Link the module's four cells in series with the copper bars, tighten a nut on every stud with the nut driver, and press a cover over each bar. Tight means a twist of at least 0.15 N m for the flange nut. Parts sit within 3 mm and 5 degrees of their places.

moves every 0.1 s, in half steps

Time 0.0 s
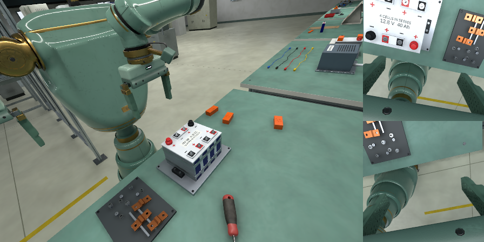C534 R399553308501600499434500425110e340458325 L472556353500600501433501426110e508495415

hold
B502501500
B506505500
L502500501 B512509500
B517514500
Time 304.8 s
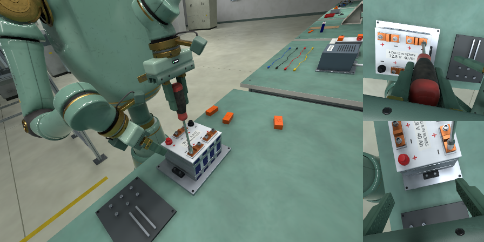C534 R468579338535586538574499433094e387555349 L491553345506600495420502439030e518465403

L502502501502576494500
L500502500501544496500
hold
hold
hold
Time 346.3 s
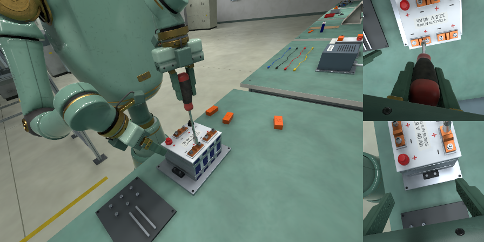C534 R468579338535586538574499433094e387554350 L496549350505600494588498547030e527465409

L510500514494402505500
L507498507497402505500
L505500506497402505500
L504502508494402505500
L505502506494400505500
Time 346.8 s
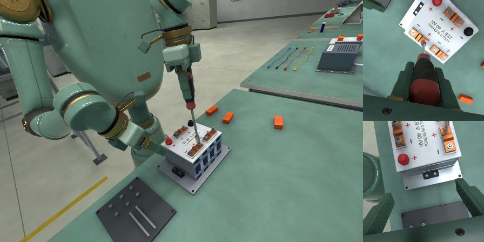C534 R468579337535586538574499433094e387554350 L498550352506600494519505598030e530467412

L501502506494402505500
L498502503495406504500
L498502503495418504500
L502502501497434505500
L502500501498462503500
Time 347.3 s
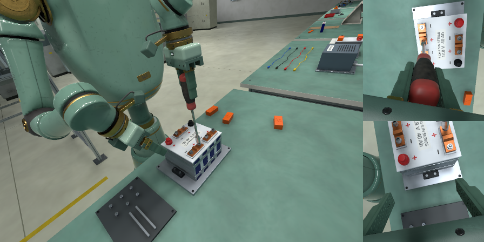C534 R468579338535586538574499433094e387554350 L499551352506600494449508586030e531471413

hold
hold
hold
L497500500
hold
L498502499
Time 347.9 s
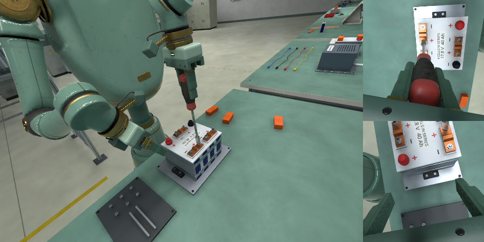C534 R468579338535586538574499433094e387554350 L498551352506600494447508585030e531471413

L500502500
L500502500
L500502500
L501502498
L503502500
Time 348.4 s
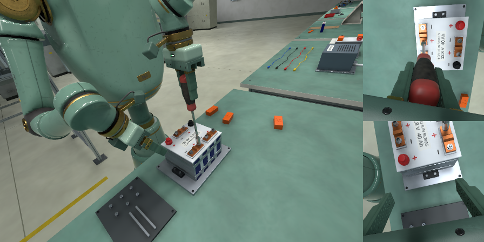C534 R468579338535586538574499433094e387554350 L499551352506600495447508585030e531472412

L504502498500504500500
L503502495501514498500
L504502498500526497500
L504500498500538497500
L500500497501550496500
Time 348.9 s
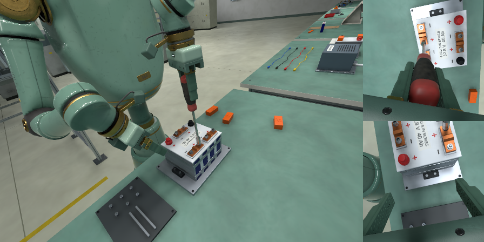C534 R468579338535586538574499433094e387554350 L499551352505600495463507592030e531471412

L501500498501558496500
L498500499502572494500
L500500497503588495500
L497502498505600493500
L497502498505606493500
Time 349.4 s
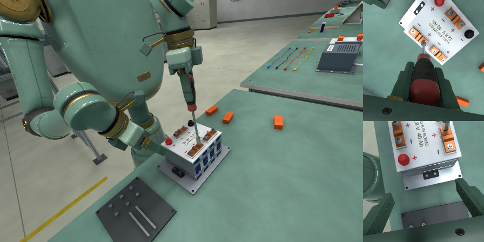C534 R468579338535586538574499433094e387554350 L499551351506600495532503595030e529469411

L496500499505606493500
L498500499505606496500
L498500499505606496500
L497502498506606495500
L494500501505606493500
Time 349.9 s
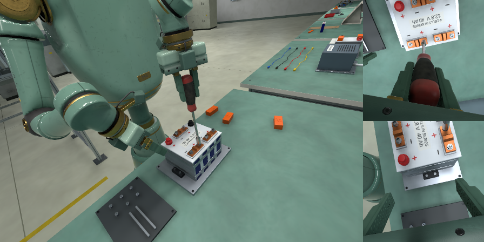C534 R468579338535586538574499433094e387554350 L498552351505600495596496528030e528466410

L496498499506606495500
L499500502505608496500
L499500502505606496500
L499502502505606496500
L497502500506606495500
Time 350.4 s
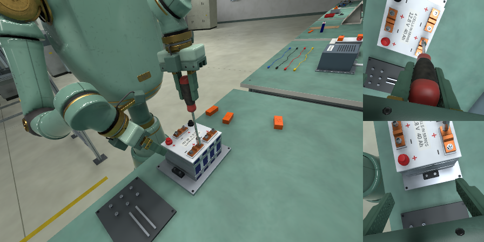C534 R468579338535586538574499433094e387554350 L497552351505600495578493437030e527465410

L495502504505606493500
L495500504505606493500
L498500503506606495500
L500500500508606496500
L499502502506606495500
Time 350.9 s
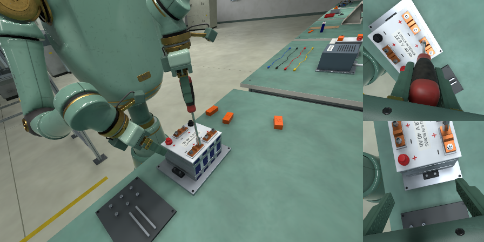C534 R468579338535586538574499433094e387554350 L497552352506600496493496400030e526463409

L502502504505606496500
L502500504505608496500
L500500503506608495500
L500500500506598495500
L500502500505580496500
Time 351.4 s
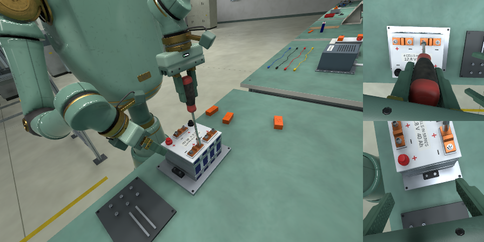C534 R468579338535586538574499433094e387554350 L498553353507600495415503447030e525462409

L499502502502554497500
L502502501500526500500
hold
hold
L498502499500500500500
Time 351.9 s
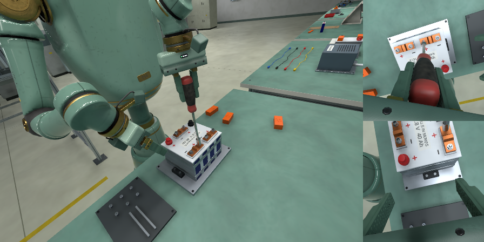C534 R468579338535586538574499433094e387554350 L498553353506600495405504469030e525462410

hold
hold
L500496500499492502500
L498492499499484502500
L497488500
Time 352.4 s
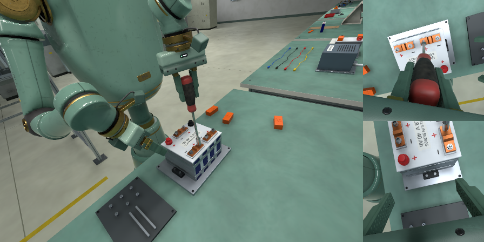C534 R468579338535586538574499433094e387554350 L498552352506600496407504465030e525461409

L496490502497490500500
L498492503496472502500
L497496500496446502500
L497498500495420504500
L496500499494400505500
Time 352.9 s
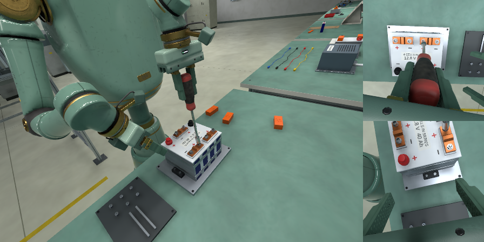C534 R468579338535586538574499433094e387554350 L497551353506600495420502440030e525461410

L497500500493392507500
L500500500493392507500
L498500499494392505500
L498500496494390505500
L498498496494390505500
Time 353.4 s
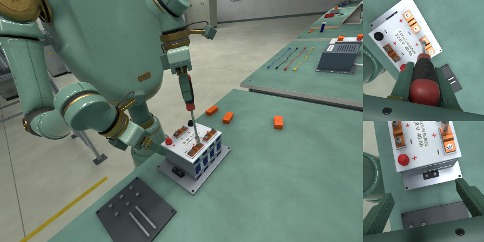C534 R468579338535586538574499433094e387554350 L497551352506600495514495401030e526463410

L503498500493390507500
L504498501493390507500
L501498498494390505500
L500498500494390505500
L501498498494390505500
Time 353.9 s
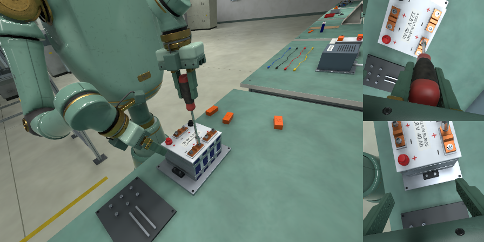C534 R468579338535586538574499433094e387554350 L497551351505600495591493458030e527465410

L503498500494390505500
L502498501494390505500
L504498501494390505500
L503498500494392505500
L502498501494390505500
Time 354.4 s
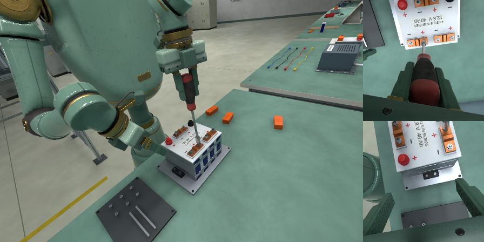C534 R468579338535586538574499433094e387554350 L498551351505600495585498553030e529467411

L499500504492390504500e505504503
L501500506494390505500
L499500504494390505500
L501500506493390507500
L501498506493390507500
